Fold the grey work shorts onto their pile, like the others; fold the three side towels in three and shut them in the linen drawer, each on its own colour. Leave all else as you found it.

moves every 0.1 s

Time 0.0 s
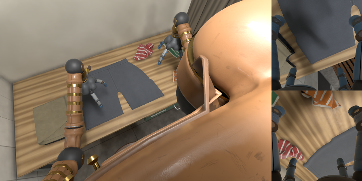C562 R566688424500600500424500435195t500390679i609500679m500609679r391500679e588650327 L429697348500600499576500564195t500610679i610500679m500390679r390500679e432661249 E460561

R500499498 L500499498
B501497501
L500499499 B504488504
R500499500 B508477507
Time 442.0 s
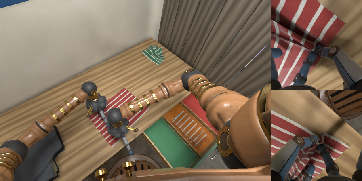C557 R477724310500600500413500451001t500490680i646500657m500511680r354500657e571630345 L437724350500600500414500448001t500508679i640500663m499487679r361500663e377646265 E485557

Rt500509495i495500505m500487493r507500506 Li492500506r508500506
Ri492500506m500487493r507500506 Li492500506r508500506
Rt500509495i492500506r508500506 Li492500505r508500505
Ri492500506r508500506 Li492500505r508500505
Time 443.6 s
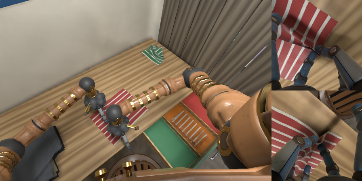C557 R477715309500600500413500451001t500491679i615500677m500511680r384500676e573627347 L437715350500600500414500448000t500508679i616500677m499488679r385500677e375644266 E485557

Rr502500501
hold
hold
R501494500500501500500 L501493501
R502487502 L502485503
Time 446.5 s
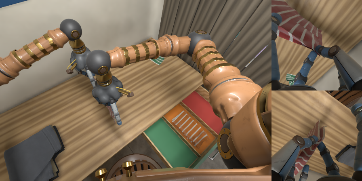C557 R472650326500600500408500461001t500491679i615500677m500511680r385500677e568592363 L436651373500600500409500458000t500508679i615500677m499488679r385500677e363594299 E485557

R501500499
hold
hold
hold
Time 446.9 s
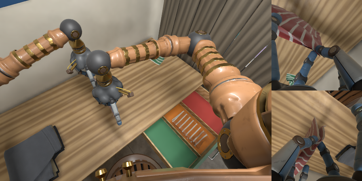C557 R472651326500600500408500461001t500491679i615500677m500511680r385500677e568592363 L436651373500600500409500458000t500508679i615500677m499488679r385500677e363594299 E485557

hold
hold
hold
hold
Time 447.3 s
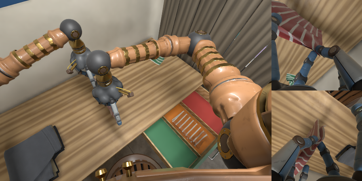C557 R472651326500600500408500461001t500491679i615500677m500511680r385500677e568592363 L436651373500600500409500458000t500508679i615500677m499488679r385500677e363594299 E485557

hold
hold
hold
hold
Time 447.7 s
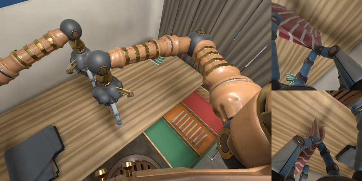C557 R472651326500600500408500461001t500491679i615500677m500511680r385500677e568592363 L436651373500600500409500458000t500508679i615500677m499488679r385500677e363594299 E485557

hold
hold
hold
hold
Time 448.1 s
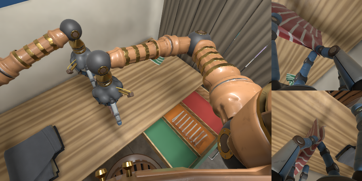C557 R472651326500600500408500461001t500491679i615500677m500511680r385500677e568592363 L436651373500600500409500458000t500508679i615500677m499488679r385500677e363594299 E485557

hold
hold
hold
hold
hold
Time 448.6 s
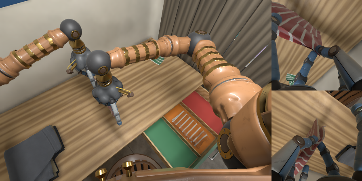C557 R472651326500600500408500461001t500491679i615500677m500511680r385500677e568592363 L436651373500600500409500458000t500508679i615500677m499488679r385500677e363594299 E485557

hold
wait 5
R505503501 L505503500
R509508504 L509507502500501500500
R513513507 L513511506
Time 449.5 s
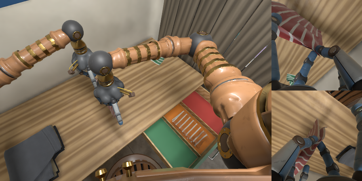C557 R474652328501600500408501461001t500491679i615500677m500511680r385500677e571593363 L438653373500600500409500458000t500508679i615500677m499488679r385500677e365595300 E485557

R516516509499500501500 L516514509
R517516510 L517515509
R518516510 L516514509
R516515510 L517514509
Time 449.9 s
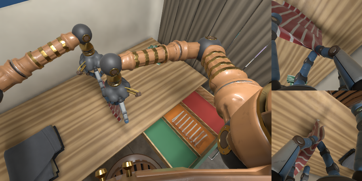C558 R480660332500600499408499461001t500491679i615500677m500511680r385500677e581597360 L445660378500600500409500459000t500508679i615500677m499488679r385500677e371598304 E485557

R515516510 L517515509
R515516511 L516515510e517503512
R515516511 L515516511
R515517511 L515516510
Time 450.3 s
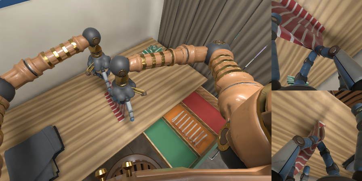C557 R487668337500600499408499461001t500491679i615500677m500511680r385500677e590600356 L452668383500600500409500459000t500508679i615500677m499488679r385500677e378600309 E485557

R516518510e517502494 L515517510
R516518510e516501494 L515518510
R515517510 L515518510
R514517510 L514518511
